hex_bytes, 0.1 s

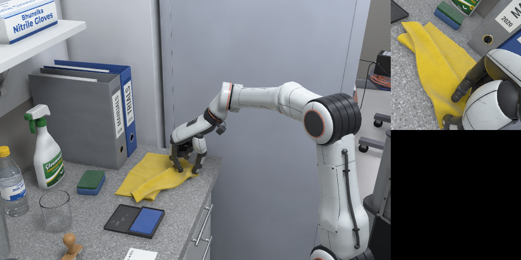R -29 784 1178, 0 100 -1, -98 1 18, 12, tips 21 43 177, 22 92 178, 9 62 105, -14 57 94, -30 55 85. Camera 1717, 0 48 88, 100 0 0

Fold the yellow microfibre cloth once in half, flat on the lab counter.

80280F80B800800800F127FF8118028027E1806800800800800800800800800800
